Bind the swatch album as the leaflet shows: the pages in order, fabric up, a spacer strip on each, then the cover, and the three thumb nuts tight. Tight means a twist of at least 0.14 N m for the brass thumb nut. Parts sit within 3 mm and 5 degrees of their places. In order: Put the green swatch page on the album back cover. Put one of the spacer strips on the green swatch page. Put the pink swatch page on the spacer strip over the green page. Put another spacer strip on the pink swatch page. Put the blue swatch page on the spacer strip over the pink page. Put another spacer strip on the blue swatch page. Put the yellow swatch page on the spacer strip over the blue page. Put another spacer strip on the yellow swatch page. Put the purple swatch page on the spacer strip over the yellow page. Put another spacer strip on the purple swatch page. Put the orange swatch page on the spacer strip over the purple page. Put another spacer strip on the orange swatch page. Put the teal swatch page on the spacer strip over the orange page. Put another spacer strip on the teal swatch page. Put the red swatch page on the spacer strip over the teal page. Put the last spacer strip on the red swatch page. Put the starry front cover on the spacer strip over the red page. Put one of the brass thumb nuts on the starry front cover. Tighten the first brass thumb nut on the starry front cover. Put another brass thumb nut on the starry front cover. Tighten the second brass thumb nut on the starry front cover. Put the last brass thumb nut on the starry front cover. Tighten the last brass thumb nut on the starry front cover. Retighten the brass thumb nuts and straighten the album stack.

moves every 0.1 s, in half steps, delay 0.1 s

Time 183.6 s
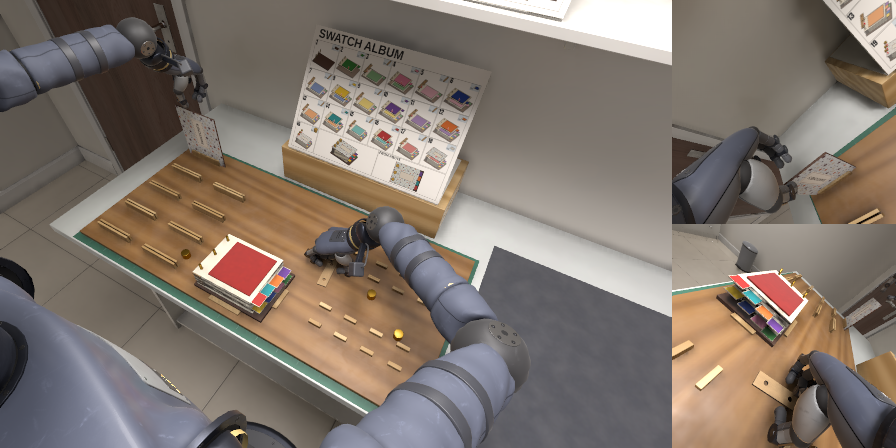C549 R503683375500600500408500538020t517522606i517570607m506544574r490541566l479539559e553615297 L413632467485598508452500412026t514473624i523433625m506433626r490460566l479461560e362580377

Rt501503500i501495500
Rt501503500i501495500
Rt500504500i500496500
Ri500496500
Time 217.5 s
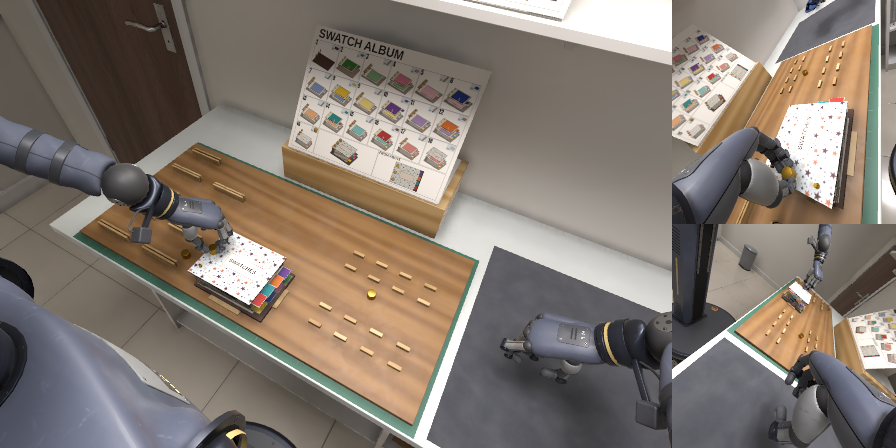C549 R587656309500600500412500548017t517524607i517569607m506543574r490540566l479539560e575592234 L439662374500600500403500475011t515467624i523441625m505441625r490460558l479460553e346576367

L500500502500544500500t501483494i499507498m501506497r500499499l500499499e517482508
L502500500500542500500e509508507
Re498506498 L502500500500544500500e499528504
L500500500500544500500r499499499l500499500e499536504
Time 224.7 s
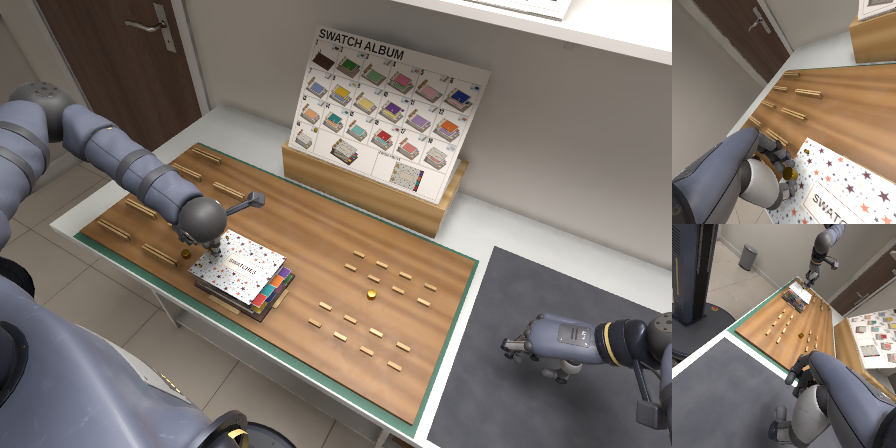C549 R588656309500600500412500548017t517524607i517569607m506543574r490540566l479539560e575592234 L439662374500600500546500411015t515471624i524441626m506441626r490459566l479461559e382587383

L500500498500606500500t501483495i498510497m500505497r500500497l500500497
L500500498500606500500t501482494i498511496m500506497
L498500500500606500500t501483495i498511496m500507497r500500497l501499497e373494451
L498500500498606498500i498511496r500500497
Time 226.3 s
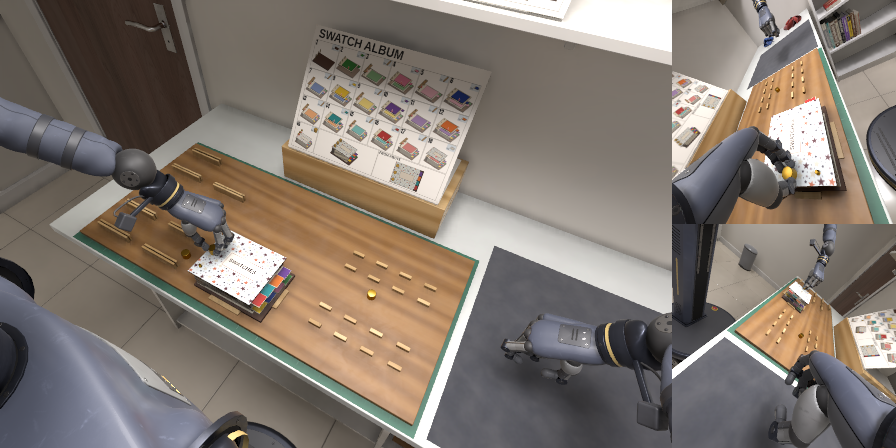C549 R588656309500600500412500548017t517524607i517569607m506543574r490540566l479539560e575591234 L440662374500600500401500515011t515468624i525443625m506441625r490458556l478458551e349574369

L498502500500562500500e507548509
L498500502500582500500
L500500502498598500500
L500502500500604500500e581512543
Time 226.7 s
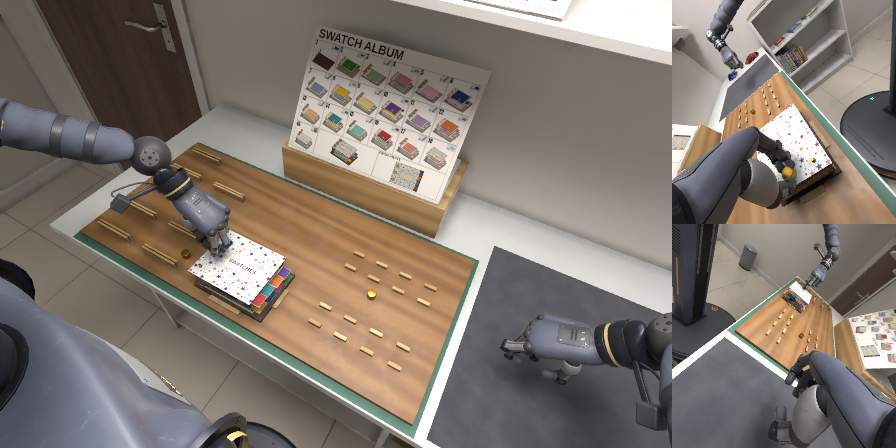C549 R588656309500600500412500548017t517524607i517569607m506543574r490540566l479539560e575592233 L439662374500600501416500554011t515468624i525443626m506441625r490457556l478458551e351581372

L500500500500608500500
L500500500500608502500e594500537
L500500500500608502500
L500500500502608502500e594498525
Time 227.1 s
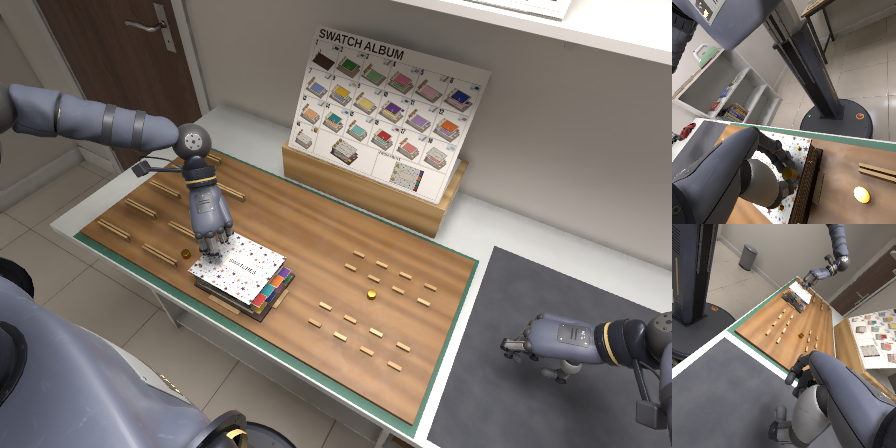C549 R588656309500600500412500548017t517524607i517569607m506543574r490540566l479539560e575591234 L439662374501600500479500598011t515468624i524443626m506441625r490457556l478458551e369582380

Re498506498 L500500500502608502500t502483495
L500500500502608502500e583488511
Re500506500 L500500500502608502500
L500500500502608502500
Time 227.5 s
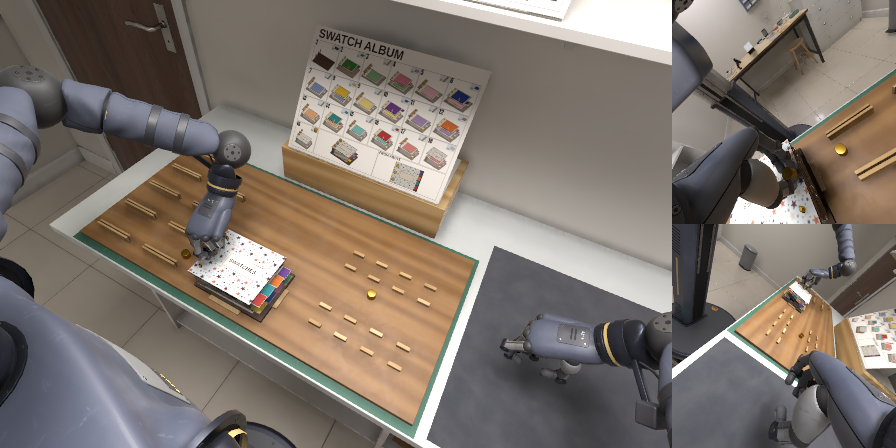C549 R588656309500600500412500548017t517524607i517569607m506543574r490540566l479539560e575593233 L439662374501600500555500583011t515468624i524444626m506442624r490457556l478458551e387581384

L500502500500608500500
L500500500500608500500
L500500500502580502500
L500500500502538502500
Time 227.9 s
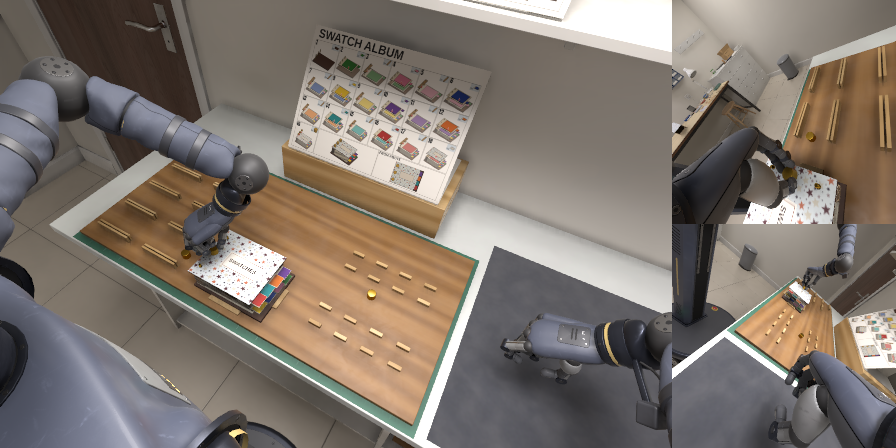C549 R588656309500600500412500548017t517524607i517569607m506543574r490540566l479539560e575592233 L439662374501600499598499519011t516468624i525443626m506441624r490457556l478458551e397578385

hold
hold
L500500498502504500500t500488497i498507498m500504499e508494499
Lt500496499i499502499m500501499
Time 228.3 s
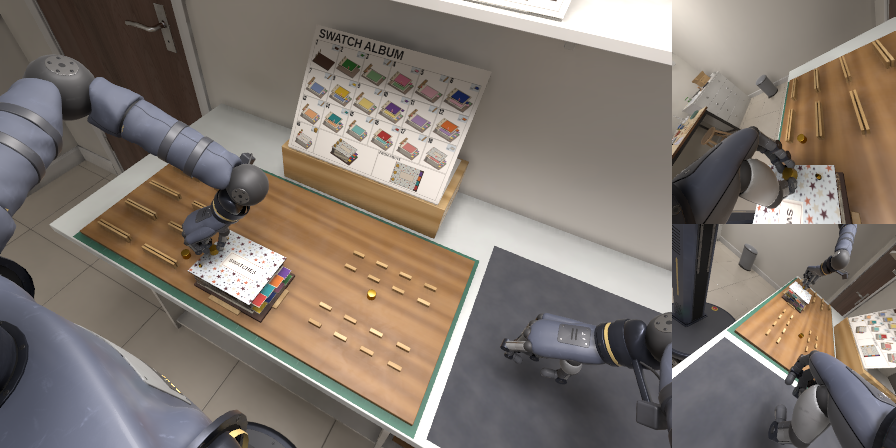C549 R588656309500600500412500548017t517524607i517569607m506543574r490540566l479539560e575592233 L439662374500600499600500502011t516468624i525443626m506441624r490457556l478458551e398577385

L500500500500490500500t500501500i500499500m500499500
L500500500500470500500t500502500i500498500m500498500
L498500500500446500500t500504500i500497500m500497500
L498500498500424500500t500504500i500496500m500496500e478514501
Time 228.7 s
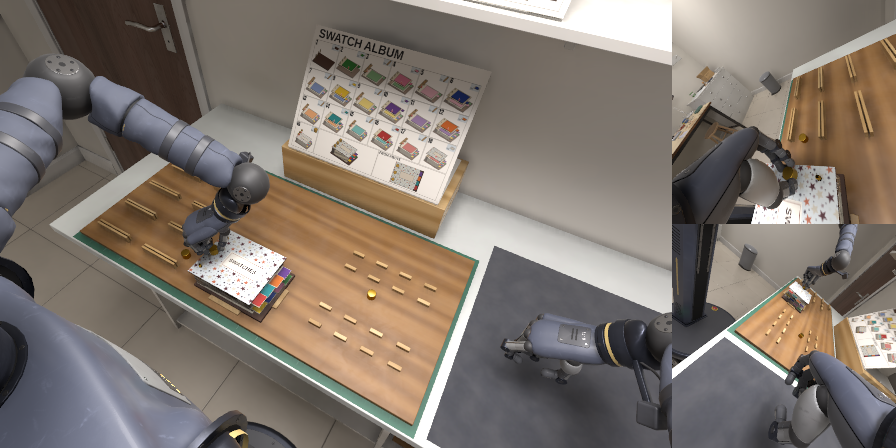C549 R588656309500600500412500548017t517524607i517569607m506543574r490540566l479539560e575592233 L439662374500600500599500511015t516470625i525441626m506439625r490457556l478458551e398577385

L500500498500406500500t500504500i499493499m500496500r500501502l500501501
L500500500502396498500t499501500i499495499m500497500r500502506l501502505e448514499
L498500500500392498500t499499500r500501504l500502504
Re500500500 L498500500500392500500r500503504l501502506e428508492
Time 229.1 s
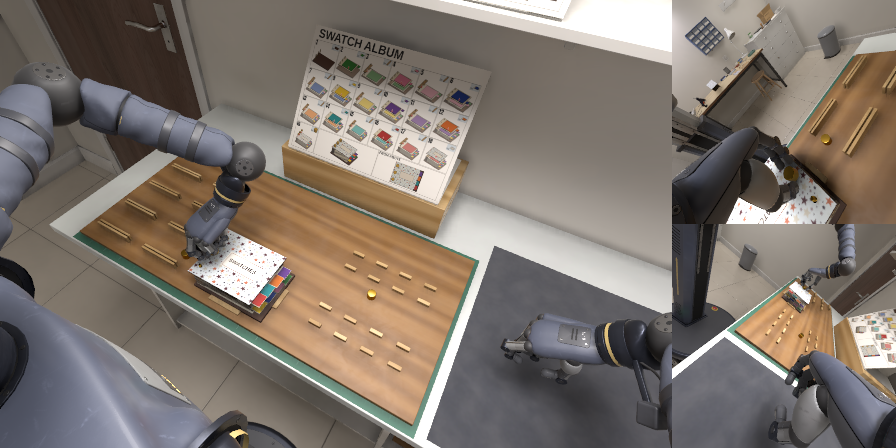C549 R588656309500600500412500548017t517524607i517569607m506543574r490540566l479539560e575592233 L440662373500600500571500570024t516474625i524435625m506435625r490458558l478459552e390581385

L498500502500392500500r500502504
Re500500498 L500500502500390498500l501500504e412502480
L500500500500390498500l500500502
L500498500500392498500r500499502e407500467
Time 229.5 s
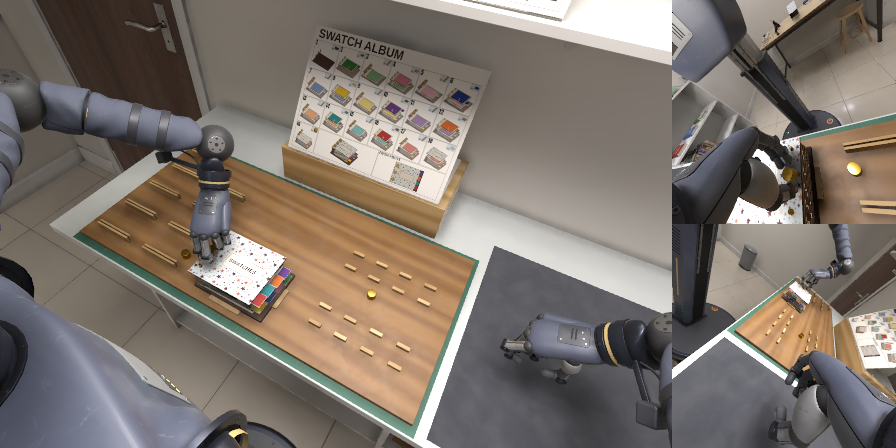C549 R588656309500600500412500548017t517524607i517569607m506543574r490540566l479539560e575592233 L440662374499600500487500599023t515473625i524434625m506434625r490461564l479461559e369582380

L500498500500392498500
L498500500500392498500e415492456
L498500500500404498500
L500498500502416498500
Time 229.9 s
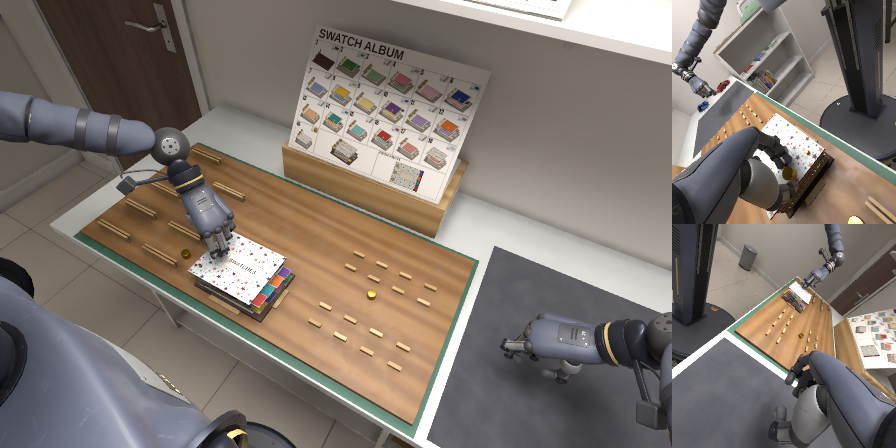C549 R588656309500600500412500548017t517524607i517569607m506543574r490540566l479539560e575592234 L439662374499600500425500566023t515473625i524434625m506434625r490460566l478461559e355581374

L500500498502424500500
L500500498500434500500
L500500498500440498500e474506480
L500500498500444498500
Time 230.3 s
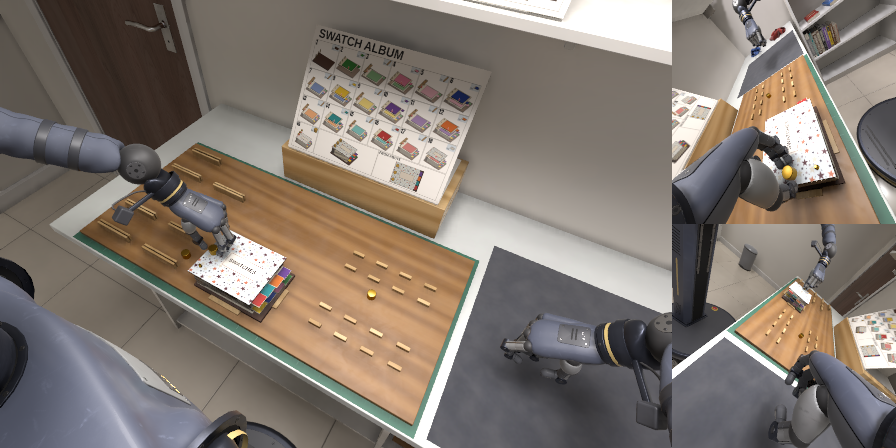C549 R588656309500600500412500548017t517524607i517569607m506543574r490540566l479539560e575592234 L439662374499600500400499510023t515473625i524434625m506434625r490460566l478461559e344580367

L500500500500442500500
L500500500500440500500
L500500500500438500500
L502498502500436500500
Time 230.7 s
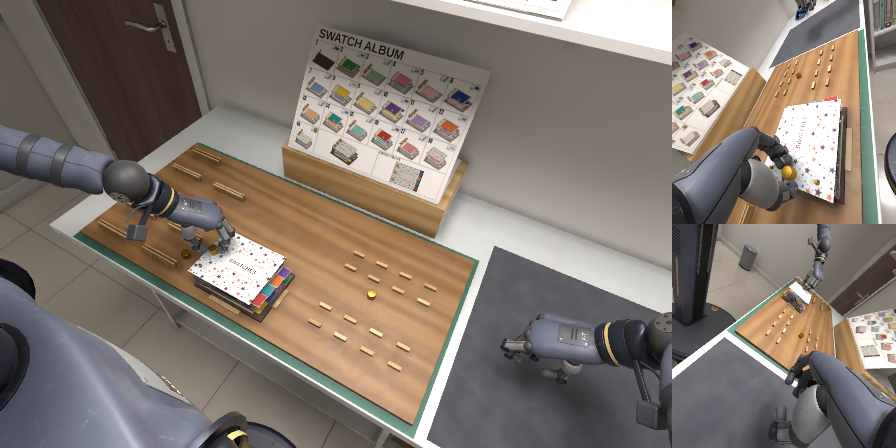C549 R588656309500600500412500548017t517524607i517569607m506543574r490540566l479539560e575592233 L439662374500600500404500472023t515473625i524434625m506434625r490460566l478461559e342583365

L502500502500426500500
L502500500502412500500
L502500500502402500500e570530548
L502498502500396500500
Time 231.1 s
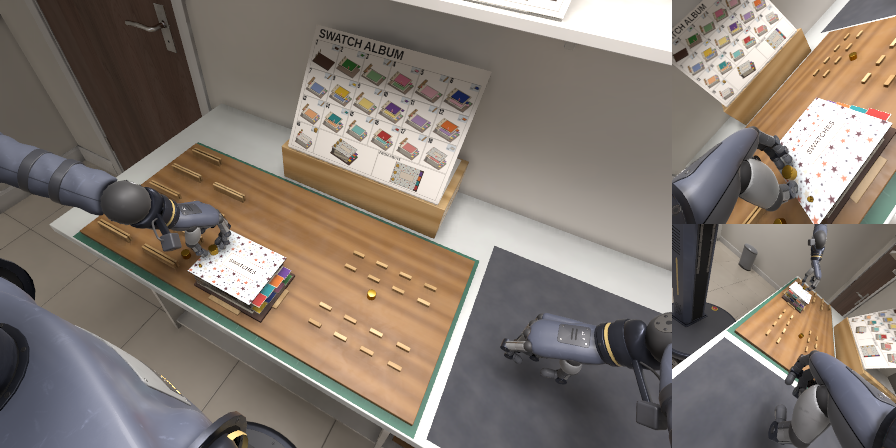C549 R588656309500600500412500548017t517524607i517569607m506543574r490540566l479539560e575592233 L439662374500600500433499425023t515473625i524434625m506434625r490460566l478461559e347589368

L502500500500392500500e614534554
L500502500500390502500
L500500500499396504500
L498502498499410504500e592518522
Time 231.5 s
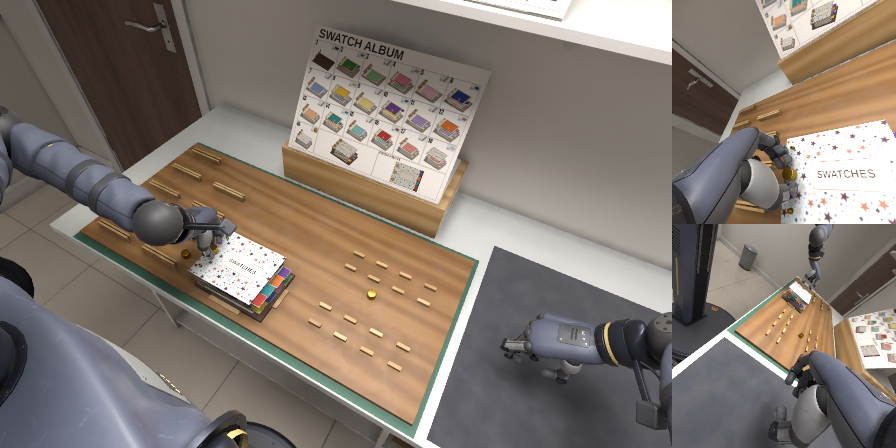C549 R588656309500600500412500548017t517524607i517569607m506543574r490540566l479539560e575592234 L440662374502600500507500400023t515473625i524434625m506434625r490460566l478461559e367596379

L498502498499430504500e574486520
L498500500500450502500e553474513
L498500500500470502500
L500500500500488502500
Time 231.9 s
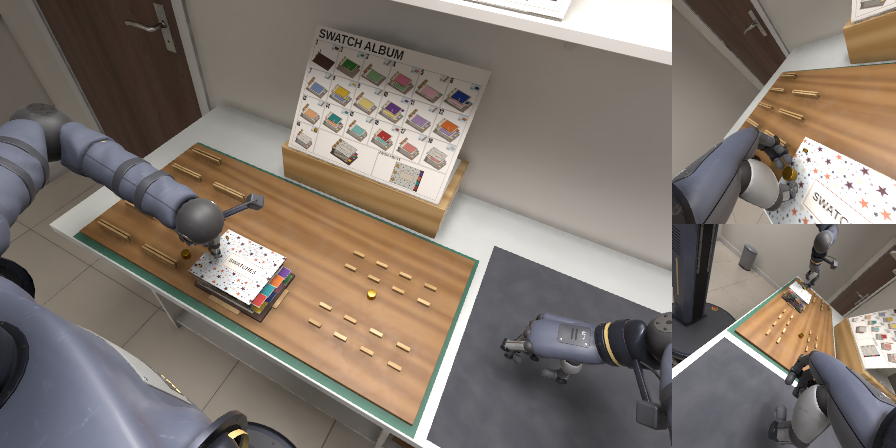C549 R588656309500600500412500548017t517524607i517569607m506543574r490540566l479539560e575592234 L439662374501600500557500418023t515473625i524434625m506434625r490460566l478461559e382596383

hold
hold
L500500498498484500500t500494500i500504501m500504501e512490504
L500498498498472500500e524480505
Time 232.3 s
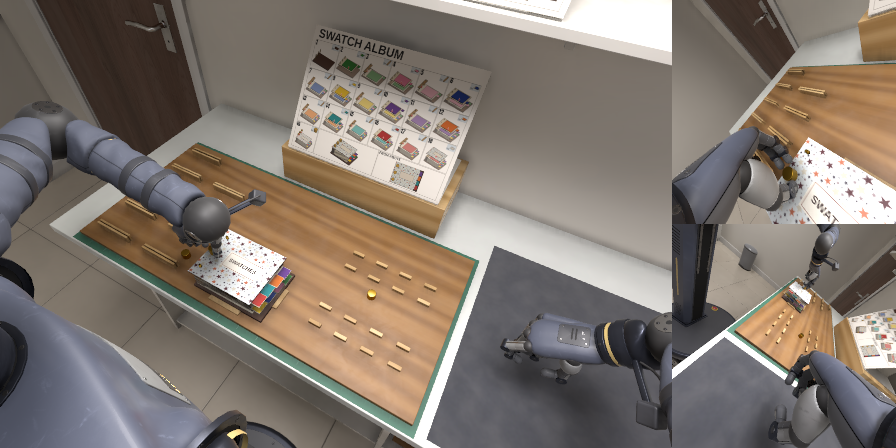C549 R588656309500600500412500548017t517524607i517569607m506543574r490540566l479539560e575592234 L439662374500600500562500421023t515473625i524434625m506434625r490460566l478461559e384596383

L500498500500484502500i500505500m500505500
L500498500500508500500t500500499i500507499m500506499e506474503
L498500502500534500500i500507499m500506499e494462503
L498498502500558500500t501495499i499502499m500501499
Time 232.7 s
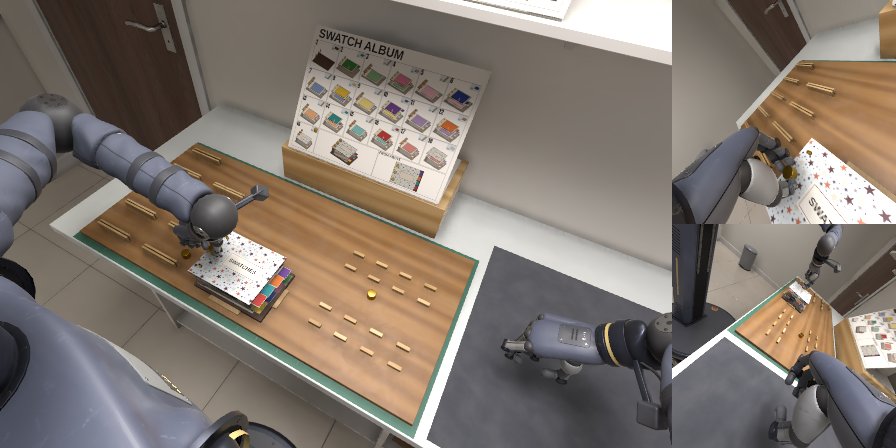C549 R588656309500600500412500548017t517524607i517569607m506543574r490540566l479539560e575592234 L440662374500600500568500427015t515469625i524439626m506439626r490460566l478461559e387592384

L500498500498580500500t501487497i499503498m500502498r500500498l501499499
L502500498498598500500t501480495i499505498m500504498r500500497l501499497
L500500500500606500500t501480493i499508497m499507497
L500498500500606498500t501482494r500500497l501500498
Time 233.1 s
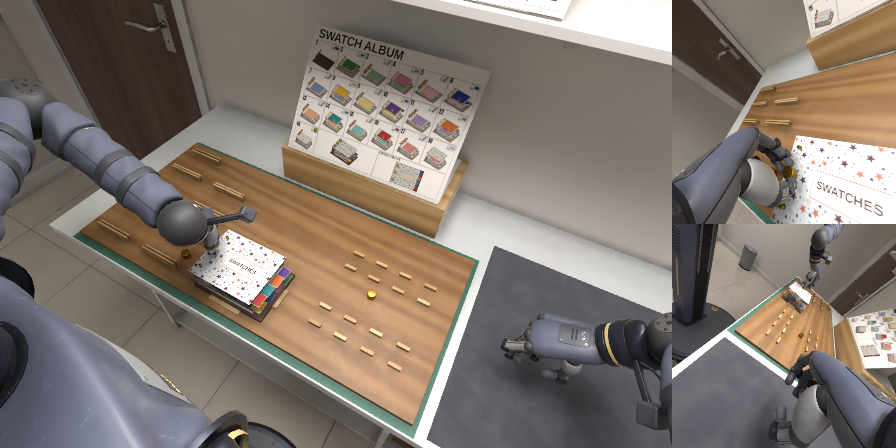C549 R588656309500600500412500548017t517524607i517569607m506543574r490540566l479539560e575592234 L439662374499600499519499402012t516467624i524440625m506440625r490460564l479460558e377586383

L500500502500606498500r500500497l500500498e377492451
L500500502500606498500l500500498
L500498500500600498500r500500497l500500498
L500500500500594498500l500499498e445472460
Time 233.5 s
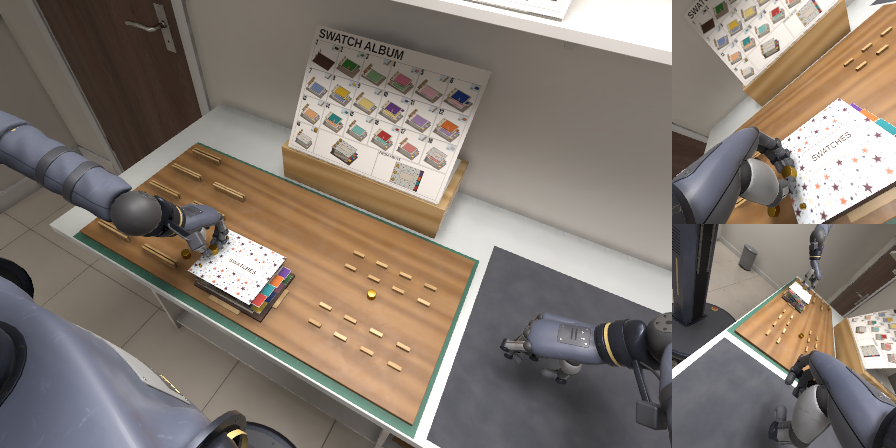C549 R588656309500600500412500548017t517524607i517569607m506543574r490540566l479539560e575592234 L439662374498600500443499418011t516466624i524440625m505441625r490460561l479460555e353582373

L500500500498580498500r500499497l500499498
L502498500498560498500
L502500500500548498500t500484495l500499498
L500500500500544500500r500499499
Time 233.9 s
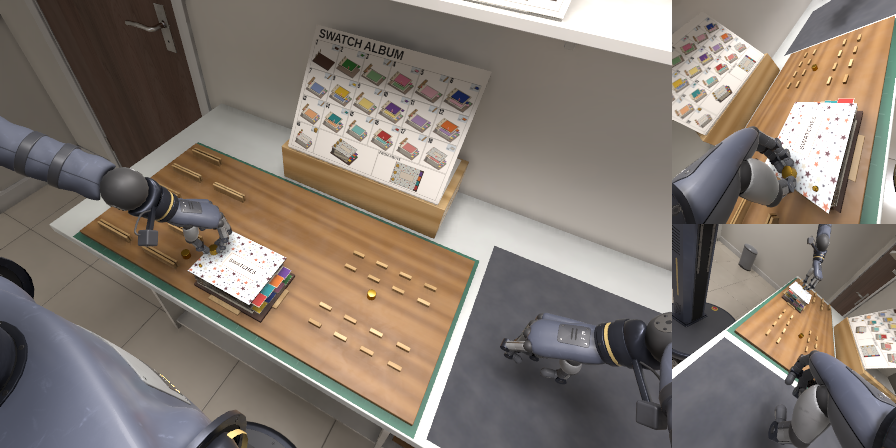C549 R588656309500600500412500548017t517524607i517569607m506543574r490540566l479539560e575592234 L439662374499600500407499464011t516466624i524441625m505440625r490459558l478459553e346576367

L500500500500544500500e519470509
L500500500500542500500e511488506
L500500500500542500500t500483494r499499499e505504505
L500500500500544500500e501520504
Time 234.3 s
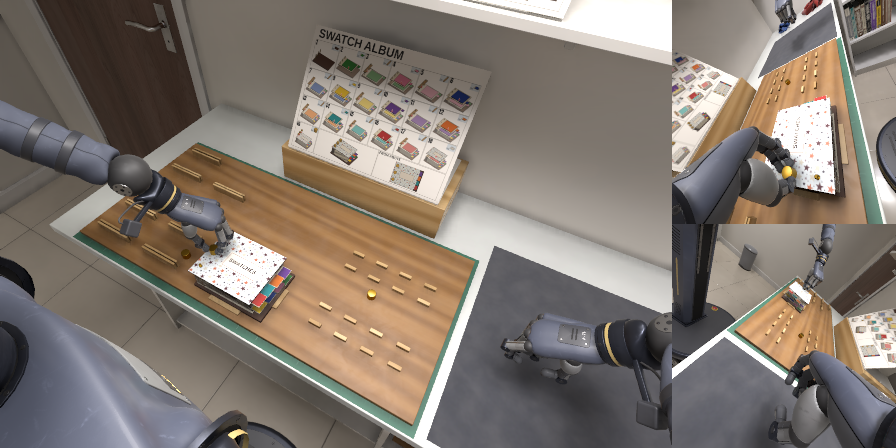C549 R588656309500600500412500548017t517524607i517569607m506543574r490540566l479539560e575592234 L439662374500600500400500496011t515466624i524441625m505440625r490458557l478458551e349570369

L500500500500544500500e494534501
L500500500500546500500
L500500500500564500500e514542514
Re498500498 L500500498500584500500
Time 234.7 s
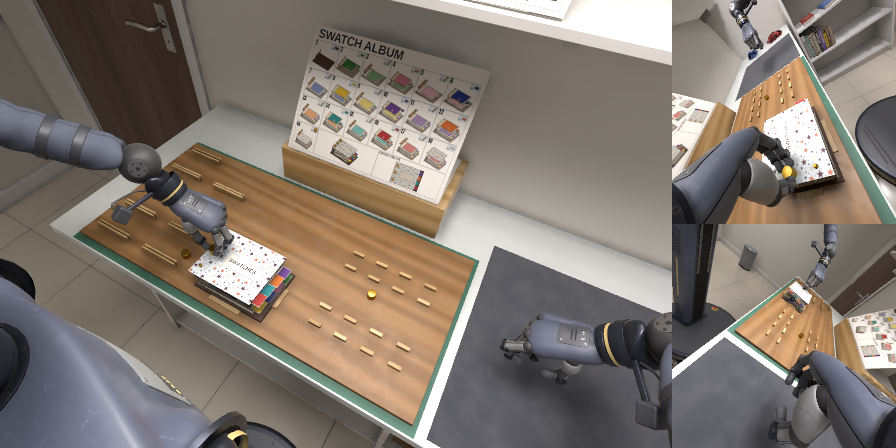C549 R588656309500600500412500548017t517524607i517569607m506543574r490540566l479539560e575592233 L439662374499600501404499528011t515466624i524441625m505440625r490458556l478458551e349576370

L500500498498598500500
L502500498500604500500e577510541
L502500498500606500500
L502500498500608500500e592502537
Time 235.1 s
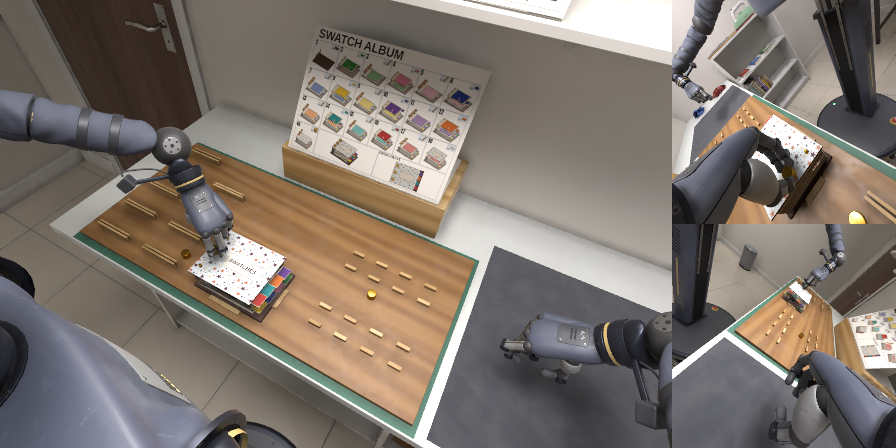C549 R588656309500600500412500548017t517524607i517569607m506543574r490540566l479539560e575592233 L439662374500600501452500588011t515466624i524441625m505440625r490458556l478458551e364582378

L500500498500608500500
L500500498500608500500e592494522
L501500496502608502500
L499500496502608502500e579488511
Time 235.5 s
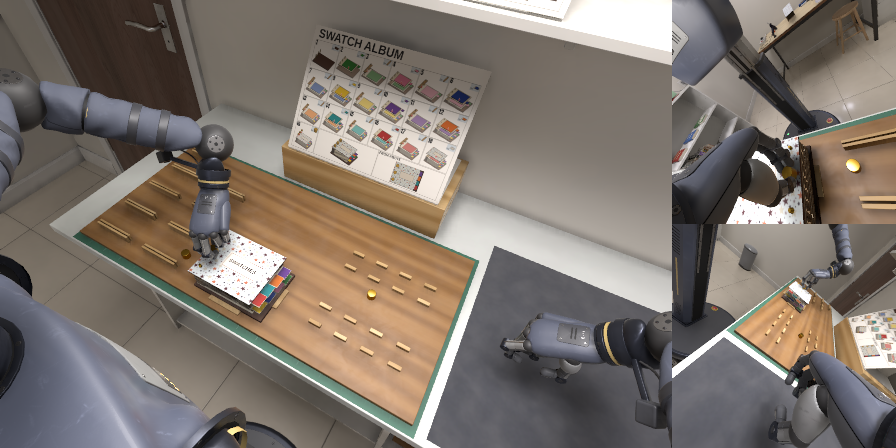C549 R588656309500600500412500548017t517524607i517569607m506543574r490540566l479539560e575592234 L439662374502600499521500598011t515467624i524441625m505441625r490458556l478458551e379582383

L499500496502606500500
L498500498502606500500e560482502
L498500498502608500500
L498498498502608500500
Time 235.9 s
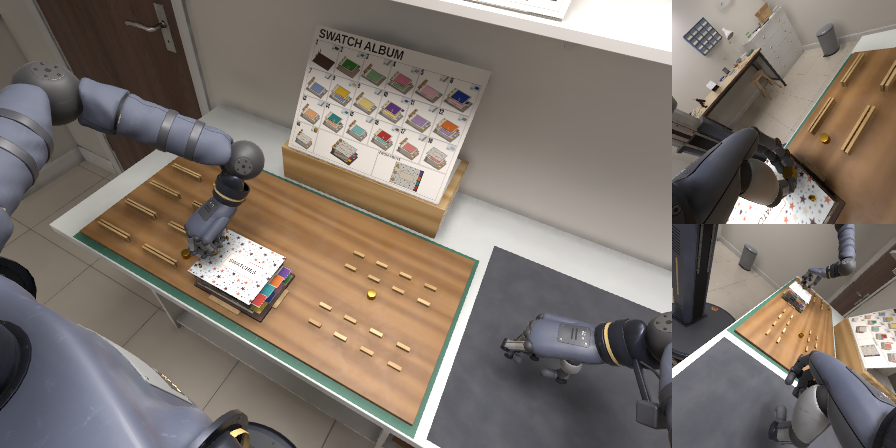C549 R588656309500600500412500548017t517524607i517569607m506543574r490540566l479539560e575593233 L440662374501600499584500554011t516467624i524441625m505441625r490458556l478458551e393579385

L498500498502576502500t498483494i498507498m501507497r500499500
L498500498502532500500e512488500
L498500500502508500500
L498500500
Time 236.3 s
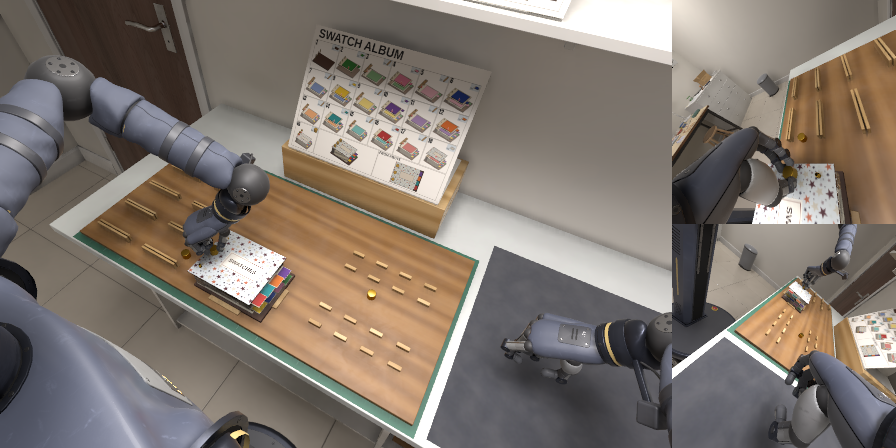C549 R588656309500600500412500548017t517524607i517569607m506543574r490540566l479539560e575592233 L440662374500600498600500503011t516467624i524440625m506441625r490457556l478458551e398577384

Lt498484495m499506497
L498500500502502498500t499493498i499503499m500503499
L496500499502506498500t500501500i500499500m501500500
L496500499502494500500t500502500i500498500m500498500
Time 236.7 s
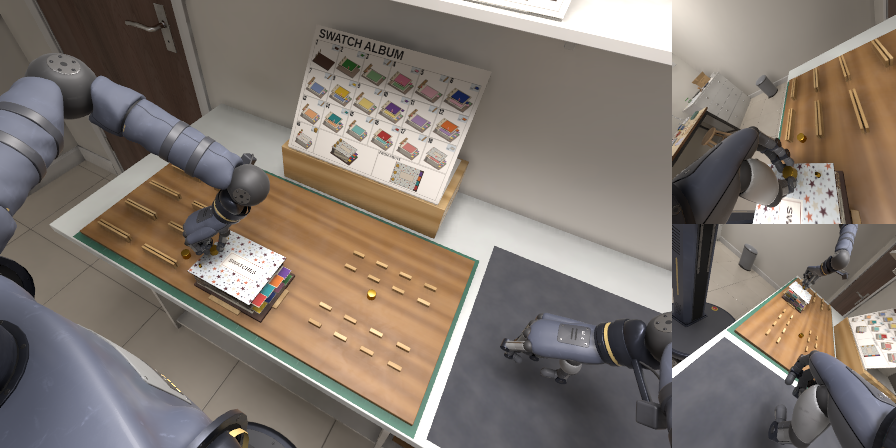C549 R588656309500600500412500548017t517524607i517569607m506543574r490540566l479539560e575592234 L440662374500600499600500501012t515467624i524440625m506440625r490457556l478458551e399577384

L498500500502476500500t500503500i500497500m500497500
L498502502502452498500t499503500i500496500m500496500
L498502502500430498500t499503500i500496500m500495500r500501502l500501501e478512501
L500500500500412500500r500500504l500501503
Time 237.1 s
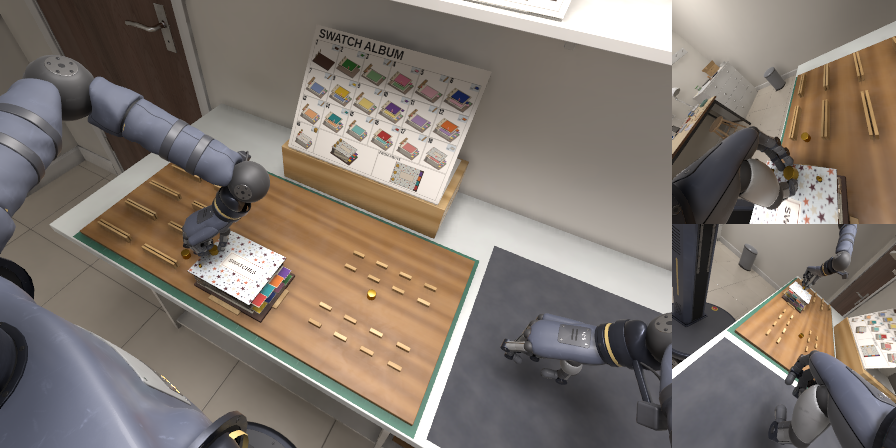C549 R588656309500600500412500548017t517524607i517569607m506543574r490540566l479539560e575592233 L439662373500600500598500519019t516471625i524437625m507437625r490457556l478458551e397578385

L500500500500398500500r500501505l500501503e454514500
Re500502500 L500500500500392500500r500501503l501501506
L498500500500392500500i499500500r500503504e432510493
L498500500500392498500r500502504l501501504
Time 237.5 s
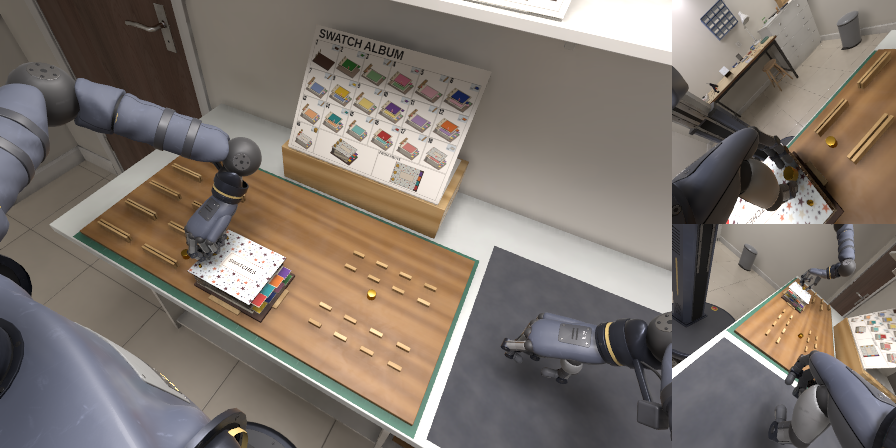C549 R588657309500600500412500548017t517524607i517569607m506543574r490540566l479539560e575592233 L440662373500600500552500585024t515473625i524434625m507434625r490459561l478460556e384582384

Re500500500 L500498502500390498500e414500482
L500502500500390498500r500500502
Re500502500 L500500500500392498500l500500501e407498469
L500498500500392498500
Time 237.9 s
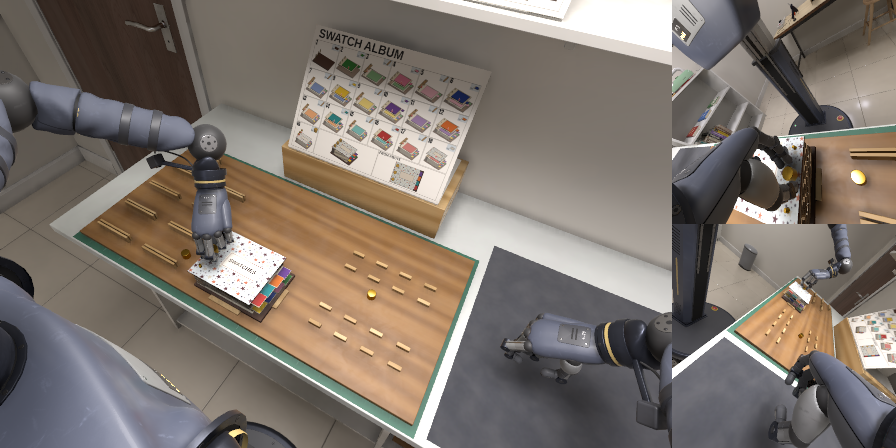C549 R588656309500600500412500548017t517524607i517569607m506543574r490540566l479539560e575592233 L440662374500600500483500599024t515473625i523434625m507434625r490460565l479461559e370582381

L500498500502392500500
L498500500502400500500e427488460
L498500500502414498500
L500500498502424498500
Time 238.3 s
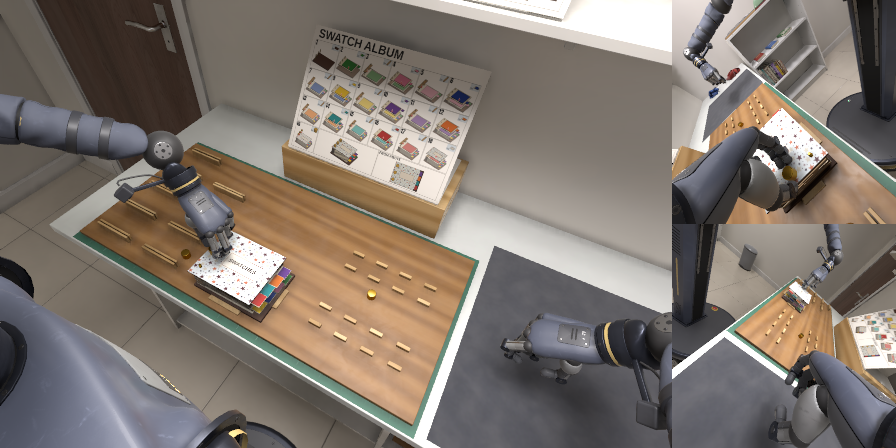C549 R588656309500600500412500548017t517524607i517569607m506543574r490540566l479539560e575592233 L439662374499600500418499557024t515473625i523434625m507434625r490460566l478461560e353581373

L500500498500432498500
L500498498500438498500
L500498498500442500500e474512482
L500498498500442500500
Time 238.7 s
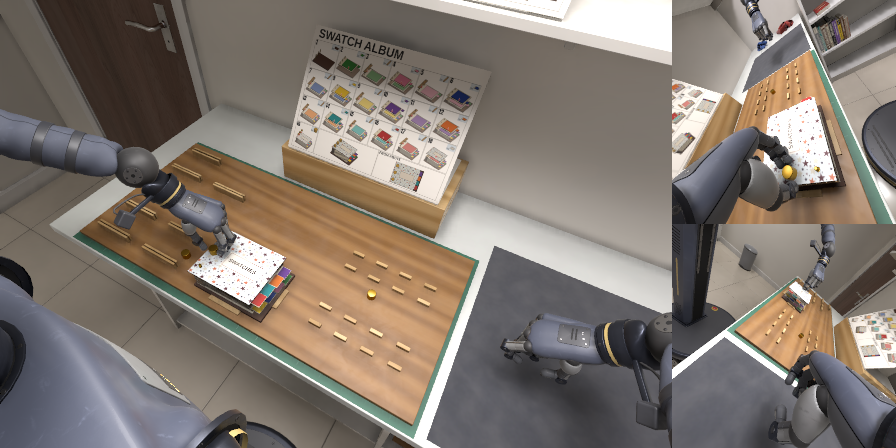C549 R588656309500600500412500548017t517524607i517569607m506543574r490540566l479539560e575592234 L439662374499600501400499508024t515473625i523434625m507434625r490460566l478461560e345579367

L500500500500440500500
L502498500500438498500
L502500500500436500500
L500500502502428500500
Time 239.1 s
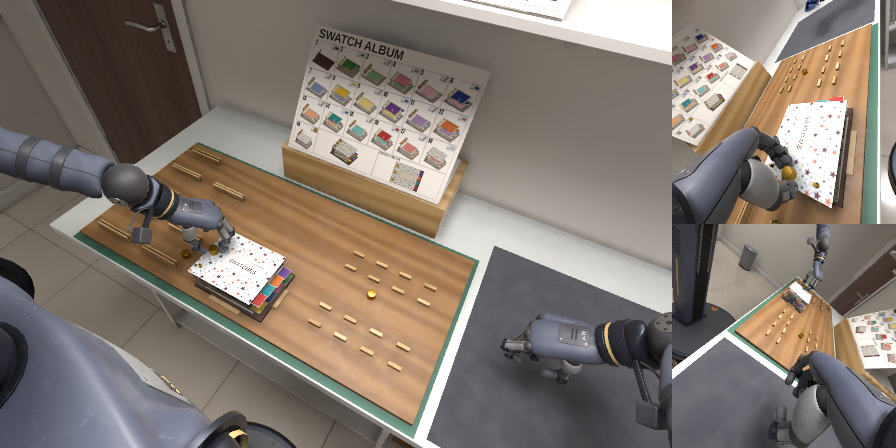C549 R588656309500600500412500548017t517524607i517569607m506543574r490540566l479539560e575593233 L439662373499600500406499465024t515473625i523434625m507434625r490460566l478461560e342584365

L502500502502416500500
L502498502500406500500e563526543
L502498500500398500500
L500500500502392500500e610534555
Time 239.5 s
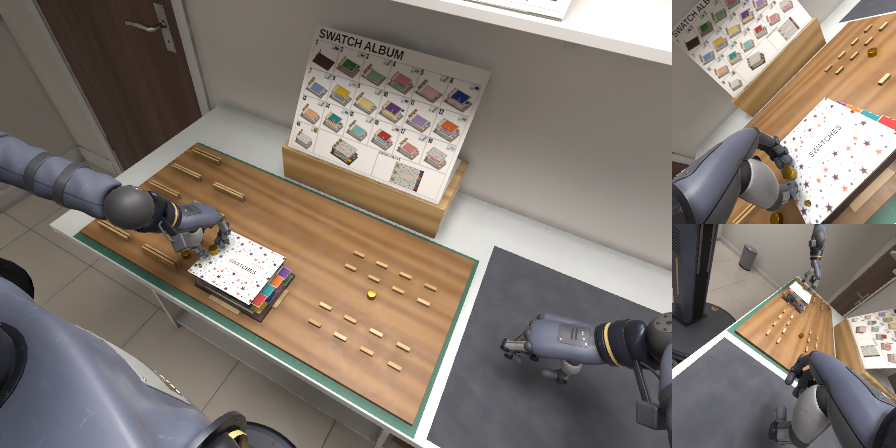C549 R588656309500600500412500548017t517524607i517569607m506543574r490540566l479539560e575593233 L439662374500600499452499412024t515473625i523434625m507434625r490460566l478461560e354591373

L500502500502390502500
L500500500500394502500e609540533
L498502498500406502500e592524522
L498502498499424504500e574496520
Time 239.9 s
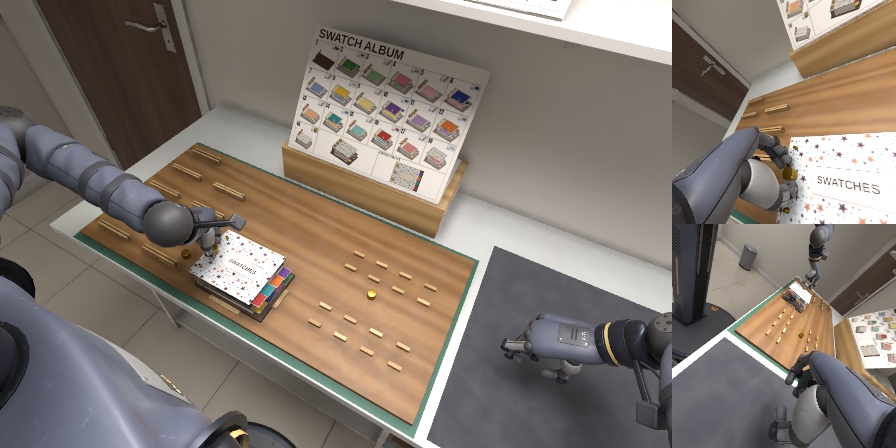C549 R588656309500600500412500548017t517524607i517569607m506543574r490540566l479539560e575593233 L440662374501600500520500402024t515473625i523434625m507434625r490460566l478461560e371598380

L500500500499444504500e556482516
L500498502500464502500e535482509
L500500500498482502500
L498500500
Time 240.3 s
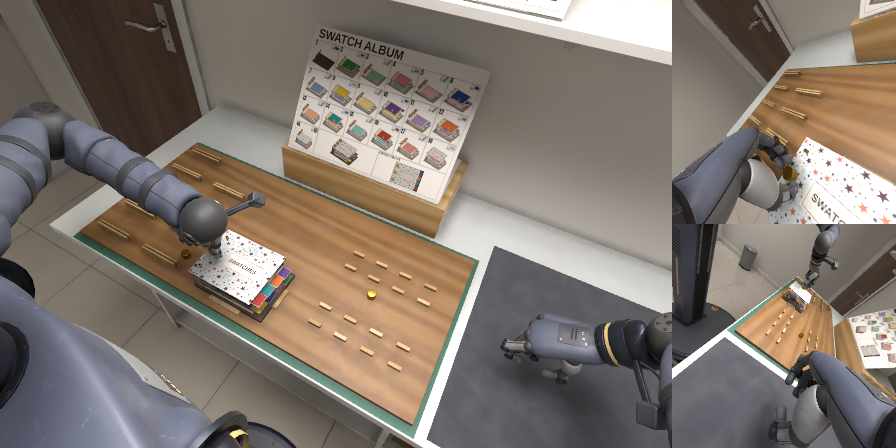C549 R588656309500600500412500548017t517524607i517569607m506543574r490540566l479539560e575593233 L440662374500600500560500420024t515473625i523434625m507434625r490460566l478461560e383596383

L498500500
hold
L500500500500496500500t500494500i500505500m500505500e506494501
L500500500502482500500e516488504
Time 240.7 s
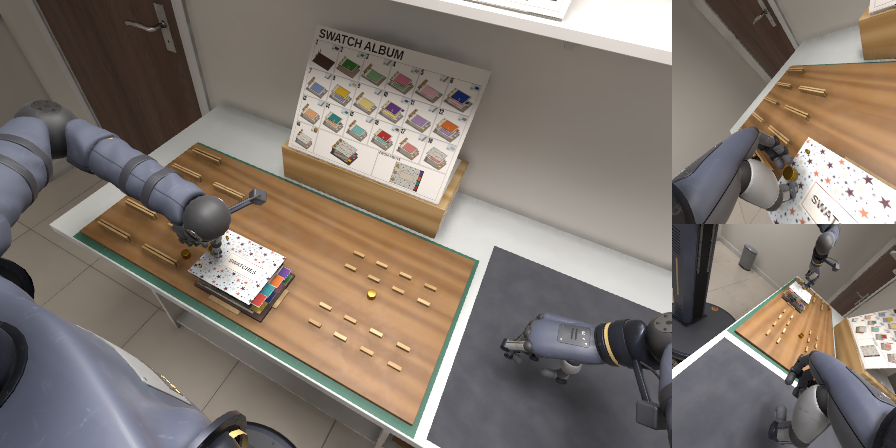C549 R588656309500600500412500548017t517524607i517569607m506543574r490540566l479539560e575593233 L439662374500600499562500422024t515473625i523434625m507434625r490460566l478461560e384596383

L502500500502476500500t500494500i500505500m500505500e522486505
L502500500500490500500t500500499i500505500m500505500e514482504
L500502500500512500500i500505500m500505500e501474504
L500502500500538498500t501495499i500501500m500501500e490466503
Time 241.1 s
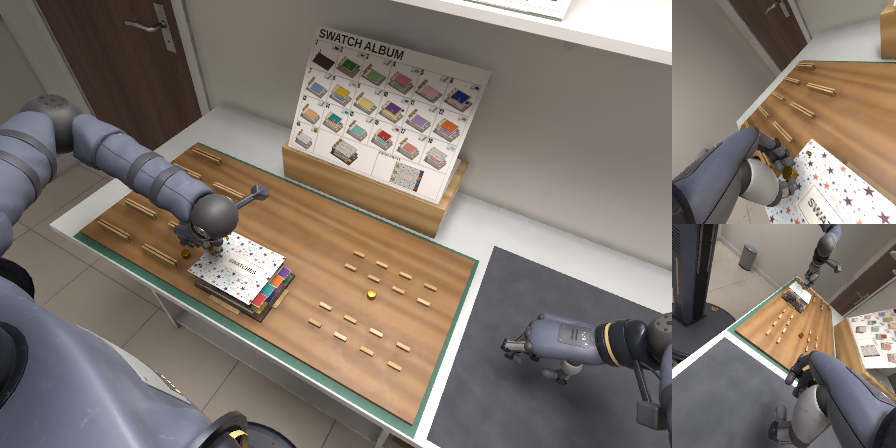C549 R588656309500600500412500548017t517524607i517569607m506543574r490540566l479539560e575592233 L440662374500600500569500428015t514470625i524440626m507440626r490460566l478461560e387591384

L500500500500562498500t501487497i499503498m499502498r500499499l501500498
L502500500500586500500t502481495i499505497m499504497r500500497
L500500500500600500500t501485496l501500497
L498500502500606500500t500485496i499507498m500506498r500500497
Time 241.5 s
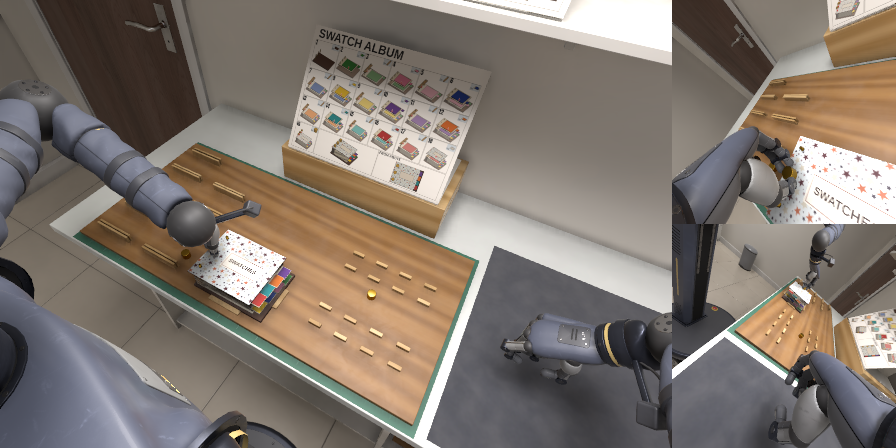C549 R588656309500600500412500548017t517524607i517569607m506543574r490540566l479539560e575593233 L440662374500600500533500406012t516467624i524440625m506440625r490460564l479461558e381587383

L500500502500606500500t500484495i499507498r500500497l501500497e384486462
L500500500500606500500t499483494i498508497m500507497r500500497
L500500502500606498500r500500497l500500498
L500500502500600498500r500499497l500500498
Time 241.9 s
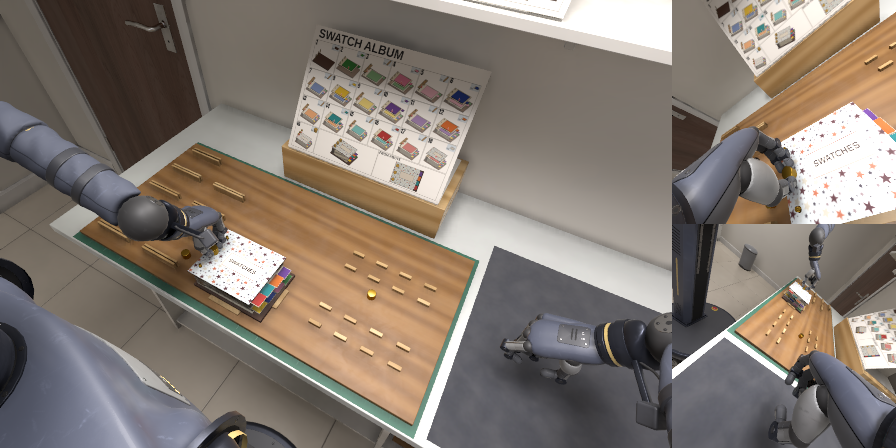C549 R588656309500600500412500548017t517524607i517569607m506543574r490540566l479539560e575593233 L440662374499600500456499410011t516467625i524441625m506440625r490460561l479461555e358582376

L498500502498592498500i499507498l500500498e448468463
L500500502498574498500
L502500502498556498500t498484494r500499498l500499498
L502500502498546500500
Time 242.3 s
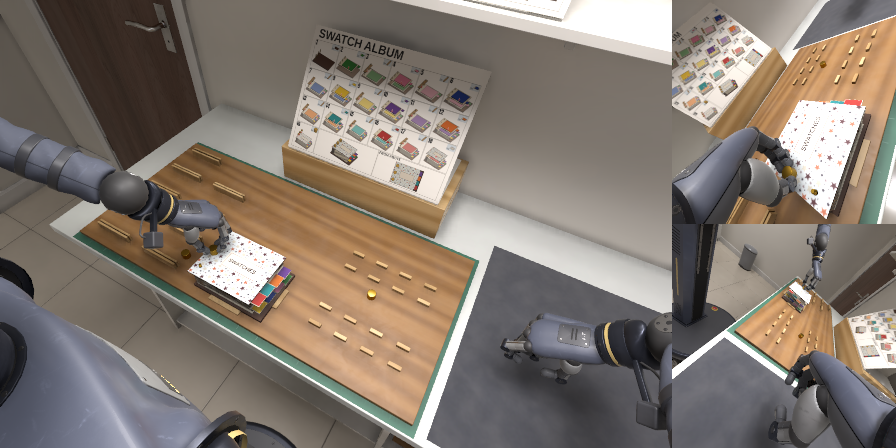C549 R588656309500600500412500548017t517524607i517569607m506543574r490540566l479539560e575593233 L439662374500600500408500462011t516467624i524441625m506440625r490460558l479461553e347575368

L500500502500542500500
L500500500500542500500t498483494r499498499l500499499
L500500502500542500500e509496505
L502500502500542500500e501512504
